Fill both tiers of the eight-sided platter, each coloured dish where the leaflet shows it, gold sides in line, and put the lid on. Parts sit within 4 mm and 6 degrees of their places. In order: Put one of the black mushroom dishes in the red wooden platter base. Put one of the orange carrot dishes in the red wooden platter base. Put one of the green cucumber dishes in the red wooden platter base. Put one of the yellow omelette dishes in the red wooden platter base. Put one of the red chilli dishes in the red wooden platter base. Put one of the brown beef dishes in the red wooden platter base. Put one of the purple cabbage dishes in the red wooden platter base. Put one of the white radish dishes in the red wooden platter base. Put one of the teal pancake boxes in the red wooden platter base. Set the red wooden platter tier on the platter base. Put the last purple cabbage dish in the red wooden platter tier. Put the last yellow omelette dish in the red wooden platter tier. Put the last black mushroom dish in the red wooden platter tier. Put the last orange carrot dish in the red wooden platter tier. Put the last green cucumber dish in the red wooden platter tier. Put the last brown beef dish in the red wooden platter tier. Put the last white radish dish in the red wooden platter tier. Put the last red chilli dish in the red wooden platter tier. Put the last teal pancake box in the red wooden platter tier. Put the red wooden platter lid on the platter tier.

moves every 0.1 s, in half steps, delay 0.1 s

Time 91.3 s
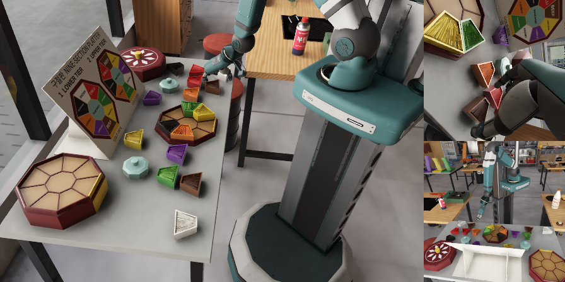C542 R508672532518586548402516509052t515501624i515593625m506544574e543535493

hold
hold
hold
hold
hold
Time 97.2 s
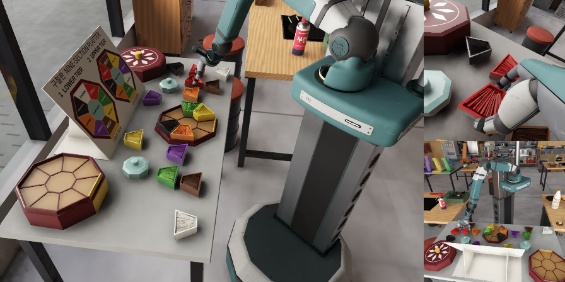C542 R485691562459589482495517598038t516510624i514582625m506545564e537564509

R482434481503464477500
R478442473504452470500
R473458466503440464500
R472480462503428461500t499506500i501493500
R469494455502420458500
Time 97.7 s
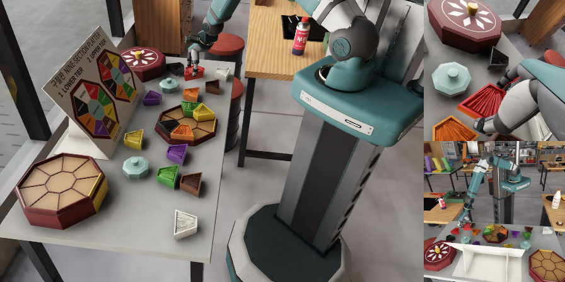C542 R481677555492596475460520590038t516510624i514582625m506545564e537553503

R470500451500414459500
R470500448498410460500
R474500446497408465500
R474500446496406466500
R477502446492406468500
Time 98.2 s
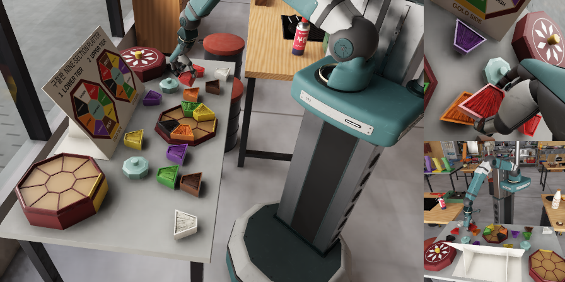C542 R476677543542590490417542537038t516510624i514582625m506545564e529557498

R481502444490406471500
R485502445487406474500
R488500444486404476500
R488502444482404478500
R491500447479406478500
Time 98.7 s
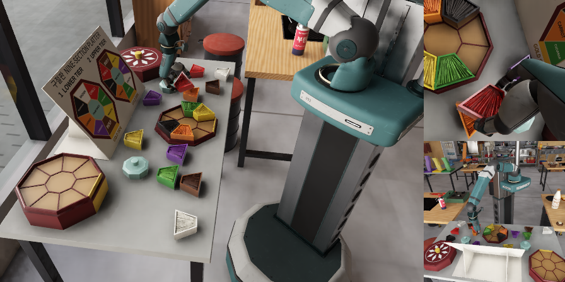C542 R472677529555579527432562461038t516510624i514582625m506545564e521564492

R494500449477406481500
R496500451472408483500
R497500452470410484500
R499498453466414485500
R501498457464418487500
